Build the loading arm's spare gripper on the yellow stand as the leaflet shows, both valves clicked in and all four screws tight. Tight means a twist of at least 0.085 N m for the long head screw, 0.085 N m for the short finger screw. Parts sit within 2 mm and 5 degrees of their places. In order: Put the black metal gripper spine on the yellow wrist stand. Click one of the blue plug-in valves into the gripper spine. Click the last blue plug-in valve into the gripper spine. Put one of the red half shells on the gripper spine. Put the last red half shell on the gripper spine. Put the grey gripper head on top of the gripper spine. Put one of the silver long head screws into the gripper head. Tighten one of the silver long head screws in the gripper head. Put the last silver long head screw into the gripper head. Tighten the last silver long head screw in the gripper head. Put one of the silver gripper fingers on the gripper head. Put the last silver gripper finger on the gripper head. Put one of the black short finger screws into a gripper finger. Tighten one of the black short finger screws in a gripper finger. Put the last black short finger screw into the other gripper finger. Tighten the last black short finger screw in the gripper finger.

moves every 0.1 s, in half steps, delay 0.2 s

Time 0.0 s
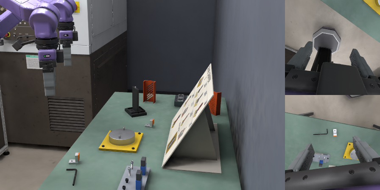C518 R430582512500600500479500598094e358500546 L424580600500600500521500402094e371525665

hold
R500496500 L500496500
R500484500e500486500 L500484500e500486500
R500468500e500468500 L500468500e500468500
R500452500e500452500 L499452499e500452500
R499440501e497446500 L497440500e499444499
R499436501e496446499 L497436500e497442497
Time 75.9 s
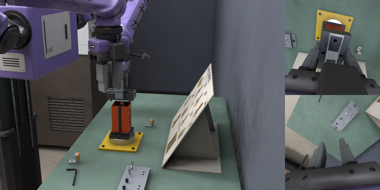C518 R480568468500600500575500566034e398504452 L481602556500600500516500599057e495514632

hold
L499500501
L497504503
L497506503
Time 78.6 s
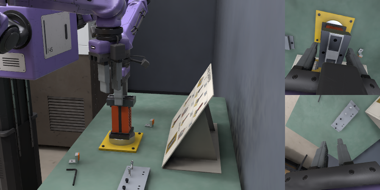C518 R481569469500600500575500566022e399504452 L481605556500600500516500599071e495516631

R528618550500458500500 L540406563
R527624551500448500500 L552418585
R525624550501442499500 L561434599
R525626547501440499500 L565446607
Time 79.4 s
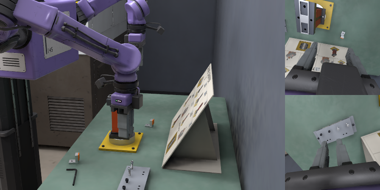C518 R490609484499600500532501595022e422512454 L497579581500600499516501599071e486506661

R506586514500486497500 L571470615
R502564507 L571472615
R500538500 L569474614
L568476613
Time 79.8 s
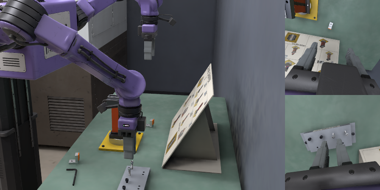C518 R492627488499600500517500599022e432521457 L509574601500600499516501599071e477509676

R500504500 L565478604
R500500500 L557482592
L546488574
L535492556
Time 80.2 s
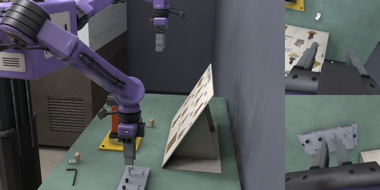C518 R492631488500600500516500599022e434523457 L521569619500600499516501599071e470512686

L520496534
hold
hold
hold
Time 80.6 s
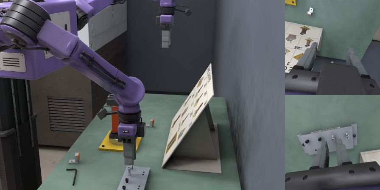C518 R492631488500600500516500599022e434523457 L526568628500600499516501599071e467514688

hold
R499508501501498501500
R497518503
R496528504
R497530503
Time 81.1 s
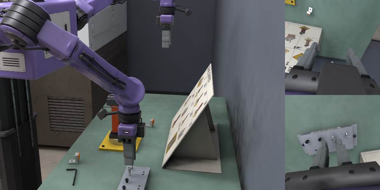C518 R492631488500600500516500599022e434524457 L526568629500600500516500599071e467514689

R499526501
R499520501
hold
hold
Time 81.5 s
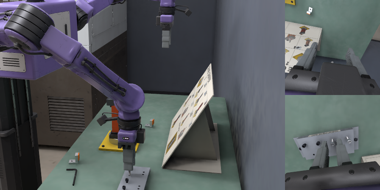C518 R491636489499600501515500599022e435526458 L526568629500600500516500599071e467514689

hold
R500500500500500500478
hold
hold
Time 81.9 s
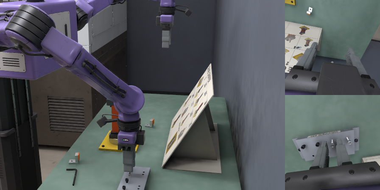C518 R491637489499600500515500599019e436527458 L526568629500600500516500599071e467514689

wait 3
R500476500
R500448503
R498416514 L500498500
R493400531500498500500
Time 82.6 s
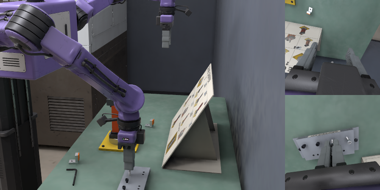C518 R491635489500600500515500599008e436527458 L526568629500600500516500599071e467514689

R490394553
R489396568
R486404581
R484408589500498503500
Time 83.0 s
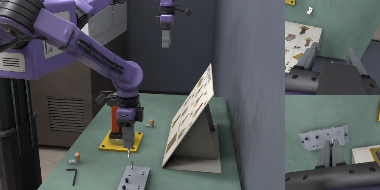C518 R490618495501600500515500599008e431518457 L526568629500600500516500599071e467514688

R485414594
R484418598500496503500
R482422600
R481426604
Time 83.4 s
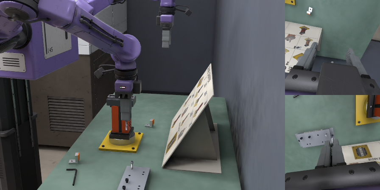C518 R488602510500600500514500599008e431509461 L526568629500600500516500599071e467514688

R481430607500498500500
R481434610
R480444611
R481458610501498501500e533474562
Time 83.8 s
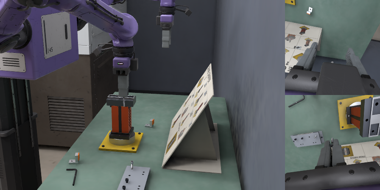C518 R485589528499600499512501599008e435502469 L526568629500600500516500599071e467514688

R483490596e537488561
R488522576
R492542544
R498546520
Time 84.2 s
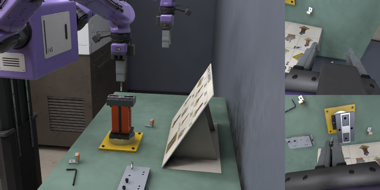C518 R482584546499600499511501599008e440497479 L526568629500600500516500599071e467514688

R499532504
hold
hold
hold
